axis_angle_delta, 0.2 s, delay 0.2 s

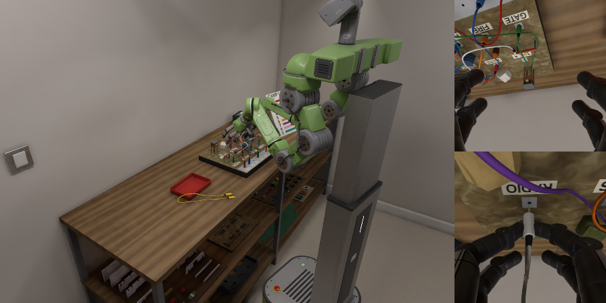R 727 -218 86, 57 10 -82, -17 99 0, 5, tips 18 -11 146, 18 9 146, -18 21 146, -18 -18 146. L 499 120 224, 57 -9 -82, 16 99 0, 99, tips 19 58 147, 18 -58 147, -18 -59 147, -18 58 147. Base. Camera -562 1172 921, 65 -61 -47, -69 -73 0

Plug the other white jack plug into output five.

right position: 0.0 0.0 0.0; gripper: 0.0; thumb: 0.0 2.3 -1.3; index: 0.0 -3.3 -2.1; middle: 0.0 0.0 0.0; ring: 0.0 0.0 0.0
left position: 0.0 0.0 0.0; gripper: 10.0; thumb: 0.0 0.0 -0.1; index: 0.0 0.0 0.0; middle: 0.0 0.0 0.0; ring: 0.0 -0.1 0.0
base: 0.0 0.0 0.0
